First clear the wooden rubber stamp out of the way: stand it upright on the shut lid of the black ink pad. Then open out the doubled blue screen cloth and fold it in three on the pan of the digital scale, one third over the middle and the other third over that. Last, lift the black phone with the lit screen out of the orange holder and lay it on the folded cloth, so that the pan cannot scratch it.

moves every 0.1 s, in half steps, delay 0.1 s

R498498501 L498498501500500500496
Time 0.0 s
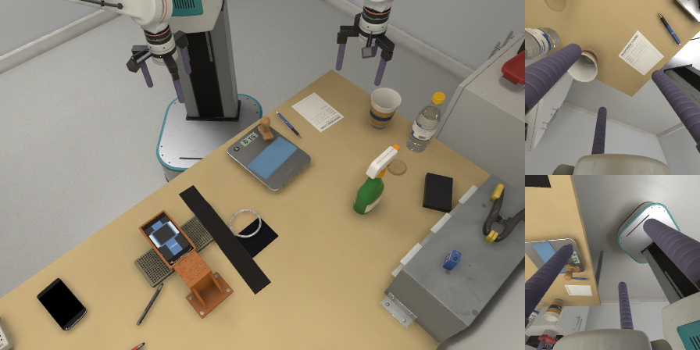C557 R433697449500600500400500505116e339613465 L565692456500600500400500505116e488577488

R485498493499498498500 L484502499498504501500
R467496482494496495500 L463512497498512504488
R444494466490494493500 L437520494495520506500
R425492450486490490500 L414528490491524509492e487488519
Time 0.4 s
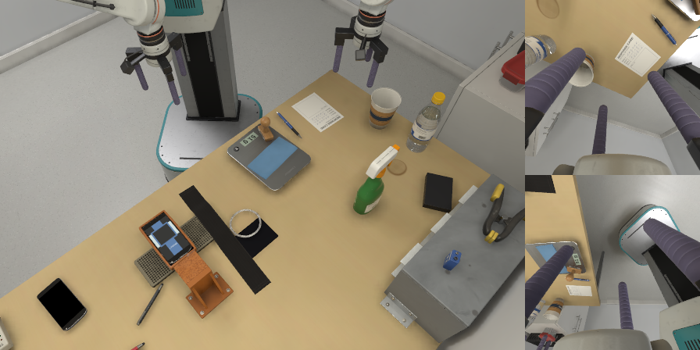C557 R427697444503600496400503502116e331614468 L558695455497600498401497514104e486576491

R416492445485488489500 L403534488491528511500e488490518
R415492443483490490500 L402536487491530511493e497490520
R416492442483490490500 L402536487491530511500e503490518
R418492443483490490500 L402536487491530511492e509492516
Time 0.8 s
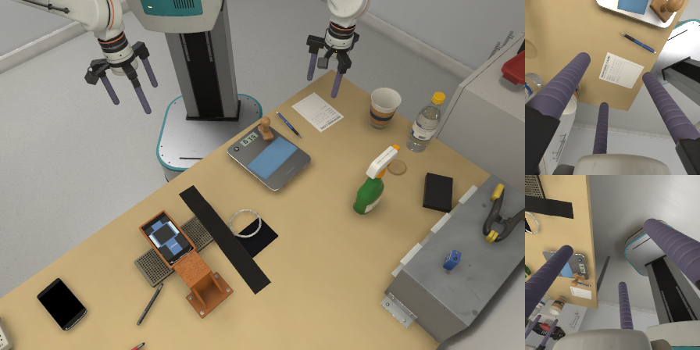C557 R408695431513598485401512492116e311618478 L536704452488599494407491536089e484573496

R416492445483490490500 L402536487491530511500e514496512
R415490443484490492500 L402536487489530513492e519498506
R415490443484490492500 L403536488490530514500
R419492445485490489500 L406534489492530513497
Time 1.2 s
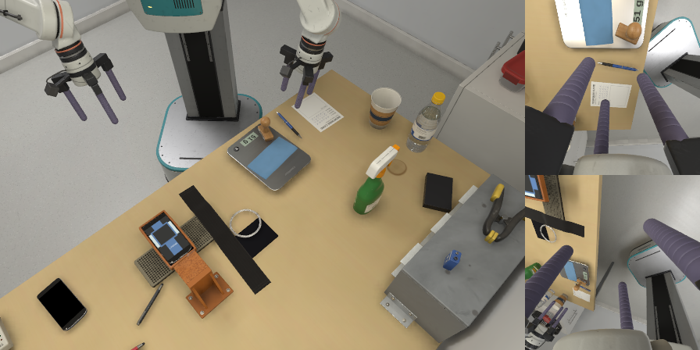C557 R390694418522594474403518482116e295626490 L515712448477597491419486557073e488572498

R433494454486490490500 L420528491493526510500
R451494466489494495500 L442520495493518507500e517506490
R474494481493498497500 L469510498496510505500e510506490
R491496494 L490504500e507504493
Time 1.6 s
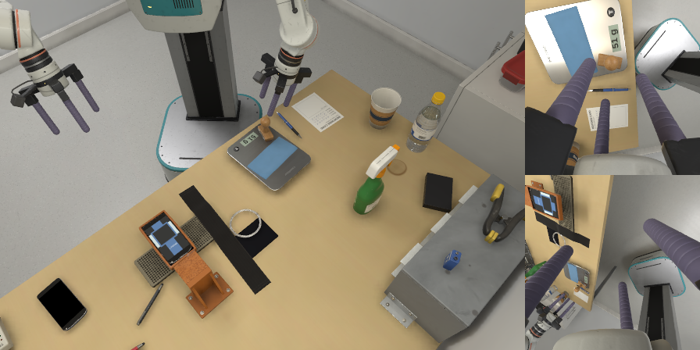C557 R378693410528591469405521476116e289631496 L501717447471595491429485569070e491573497

R501498502500500500500 Le504502495
R502498503
hold
hold
hold
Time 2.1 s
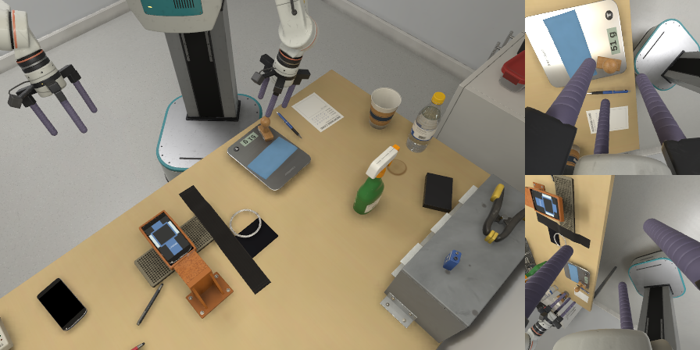C557 R378693410529591469405522476116e288631497 L501717447471595491429484569070e492573496

R502496503 L502498503
hold
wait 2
L493520497500500500495
L487542492500500500487
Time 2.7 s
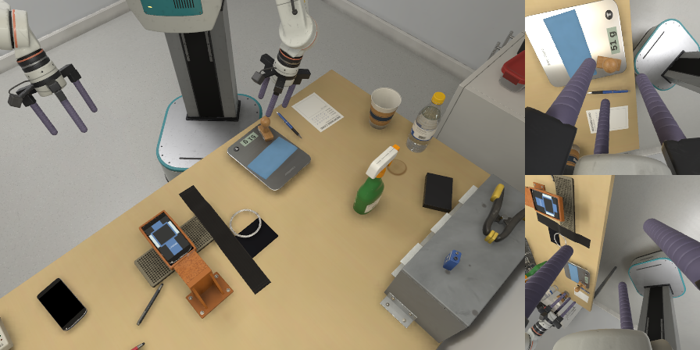C557 R378693410529591469405521476116e288631497 L501718447471595491429485569070e493574495

L485556489
R501498502 L483560490498500501494e531534451
L484552494
L489538498
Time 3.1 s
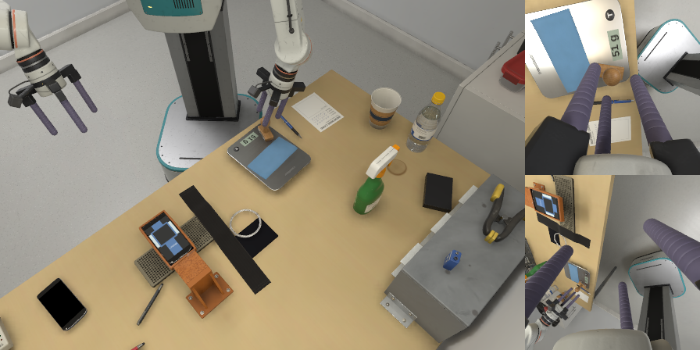C557 R378693410529591469405521476116e288631497 L497731444470595492430484569052e499581485

L493520500
L498504501499498498500
hold
L500498503500500500468
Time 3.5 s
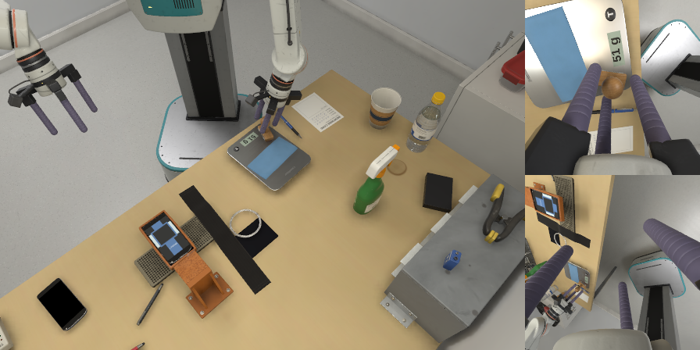C557 R378692410529591469405521476116e288631497 L496735444470595491429484569052e501582483

hold
hold
hold
hold
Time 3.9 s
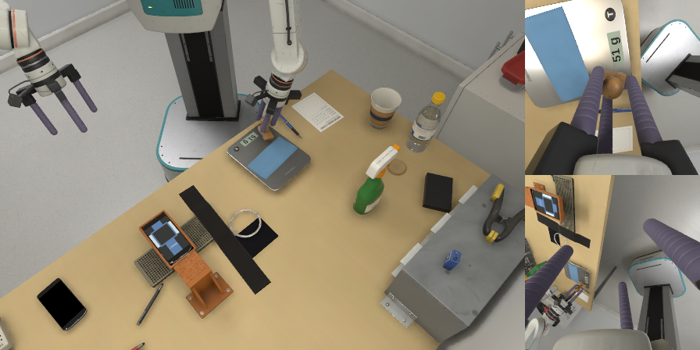C557 R378693410529591469405522476116e288631497 L496734444471595491429484569031e501582483

hold
hold
hold
L504478499500492500500
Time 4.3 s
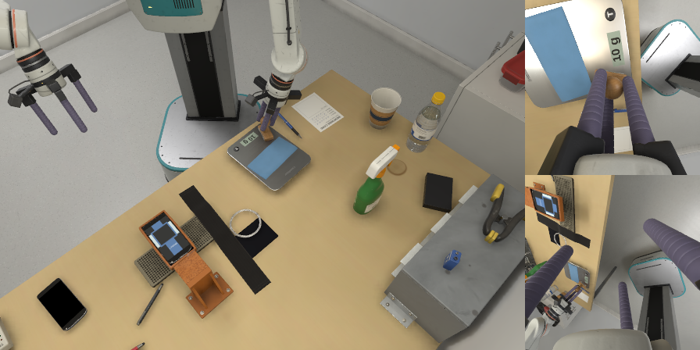C557 R378693410529591469405522476116e288631497 L496734444471595491429484569030e501582483

L509456496500482500500
L518440494500474500500
L530434491500468500500e457470540
L541446488500466500500e465480530
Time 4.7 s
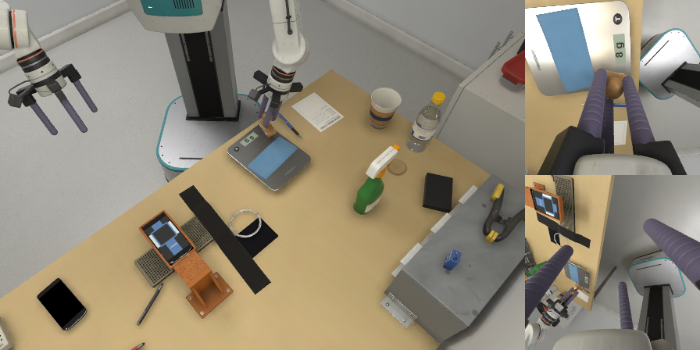C557 R378693410529591469405522476116e288631497 L499725442472595486419485557030e494575492

L547464486500464500500e480490514
L554478483500464500500e494498502
L560484481500464500500e501502494
L563486482500464500500e501506492
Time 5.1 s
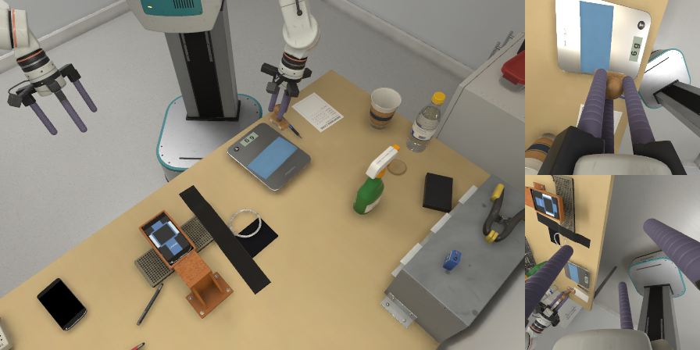C557 R378693410529591469405522476116e288631497 L510717439477595480407484533030e492574495

L564486483499466498500e502506489
L564486483499466498500e500506486
L564486483500464500500e498508484
L566486482500464500500e497510482
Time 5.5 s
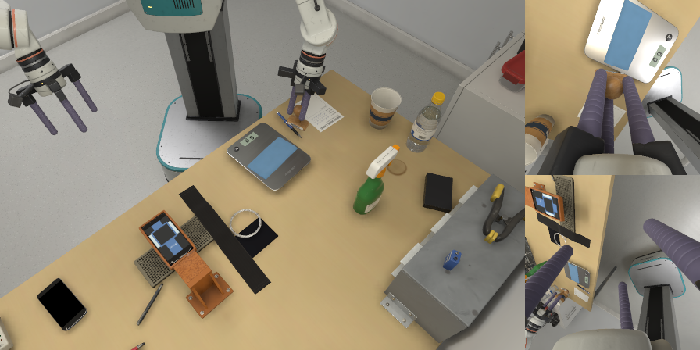C557 R378692410529591469405521476116e288631497 L522715435482595475402484510030e493575493

L566486482499464498500e499510481
L564486483499464498500e498510480
L564486483499464498500e498512477
L563484485500464500500e498514477
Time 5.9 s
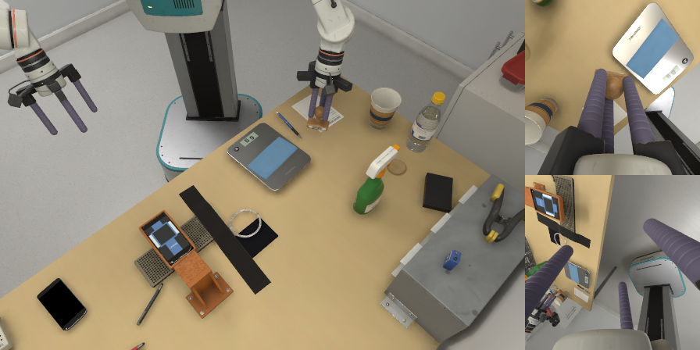C557 R378692410529591469405521476116e288631497 L537712431490595471403484482030e493577490

L563486485500464500500e497516475
L566486485499464498500e497518472
L566486485499464498500e498520470
L564484483499466498500e498522470
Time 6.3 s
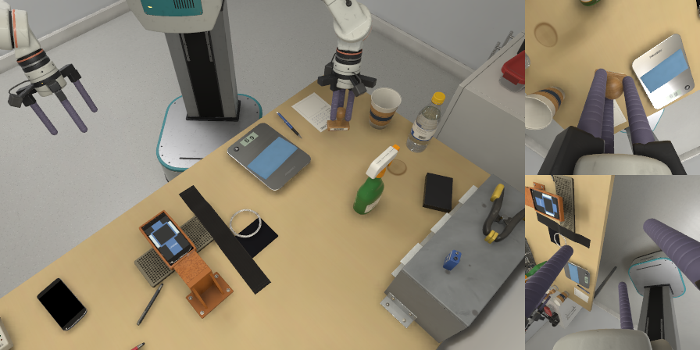C557 R378693410529591469405521476116e288631497 L553709427500595469413484453030e493581483

L564486483500466500500
L563488485500464500500
L562490483499464498500
L562492480499464498500
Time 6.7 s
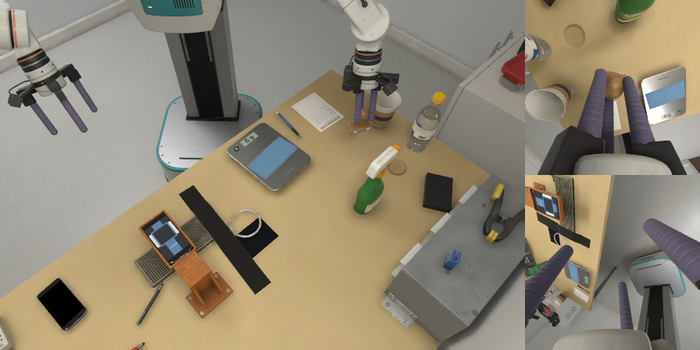C557 R378693410529591469405521476116e288631497 L567706423508595470429484431030e494586477

L563496477500466500500e506540457
L573502468499472498500e522550452
L585508457499480498500e543556454
L588516452499484498500
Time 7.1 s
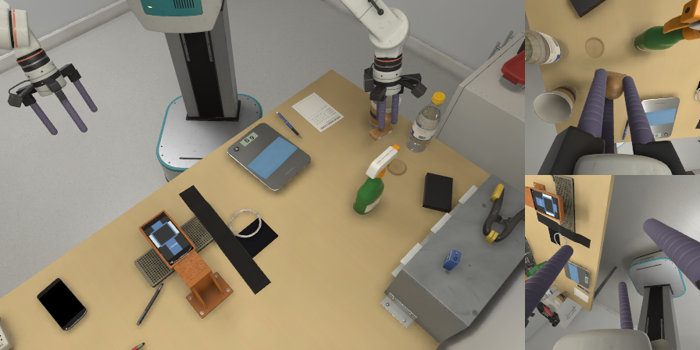C557 R378693410529591469405522476116e288631497 L583706416515595473447484416030e499596468

L588522447499484498500
L584522445499484498500
L581522445499484498500
L576522448497486500500e559584473
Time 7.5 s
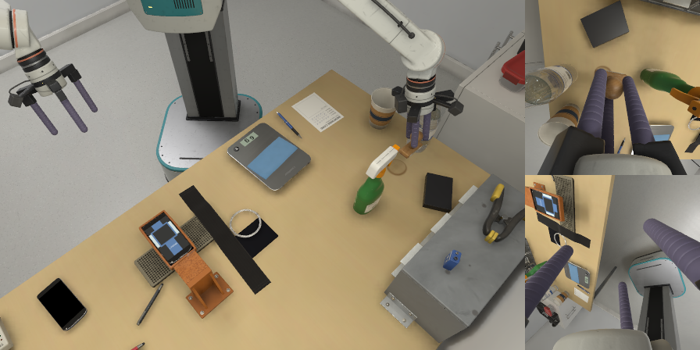C557 R378693410529591469405521476116e288631498 L600711405517595476457485411030e510607462

L569524453496488498500e556584479
L560532457498490497500
L548546463499492498500
L533548471
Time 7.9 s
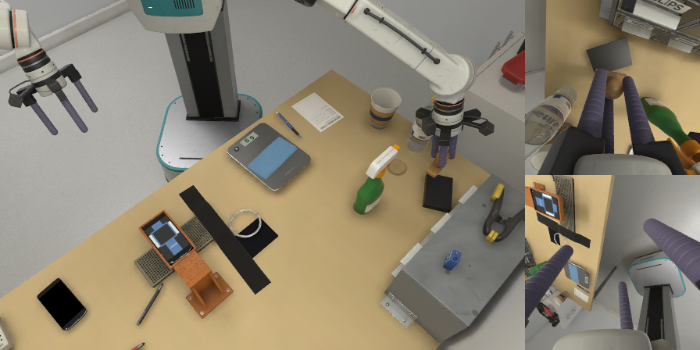C557 R378692410529591469405521476116e288631498 L617719393520595478467485407030e526630458

L519544482
L507526493
L499508498
hold
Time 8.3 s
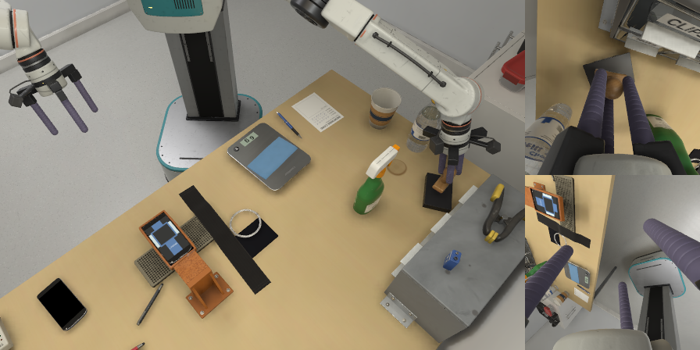C557 R379692410528591469405521476116e288631498 L621728389521595477468485407030e530637458

L497496502
hold
hold
hold
L497496502
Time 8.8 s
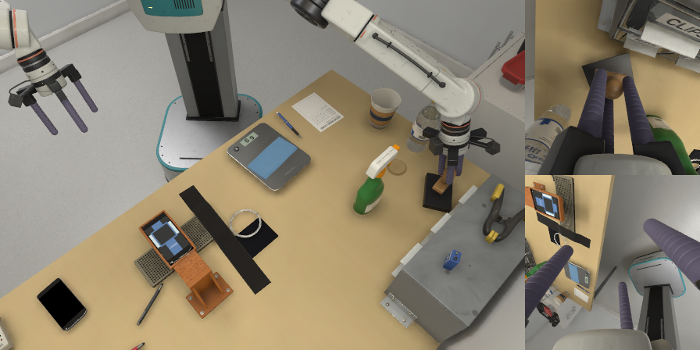C557 R378693410528591469405521476116e288631498 L621728389521595477468485407030e530637458

hold
L497494502
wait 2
L497514502
L498532501
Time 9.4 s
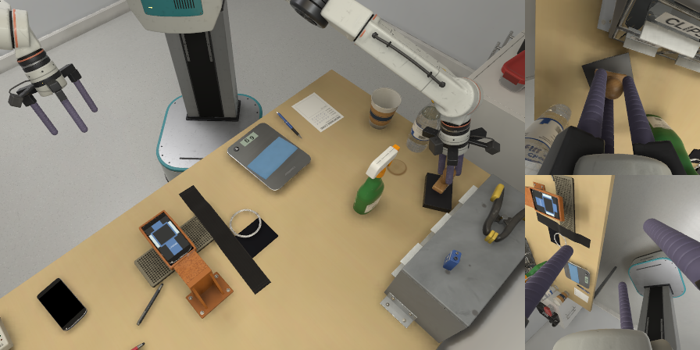C557 R378692410529591469405521476116e288631498 L620729389520595477468485407030e530637457

L498532501
L498520501497500500500
hold
hold
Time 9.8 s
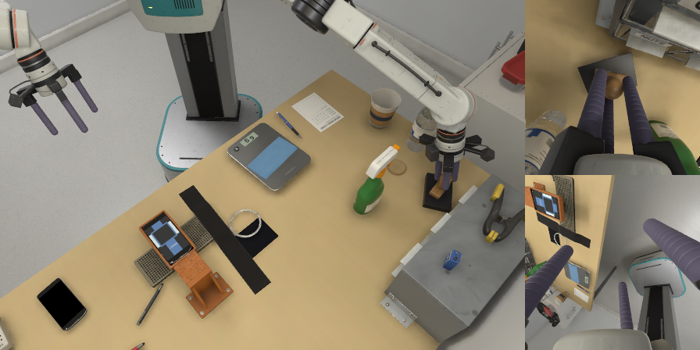C557 R378692410528591469405521476116e288631498 L621734389521595477468484407030e531640457

L498498501
hold
L498498501500500500522
hold
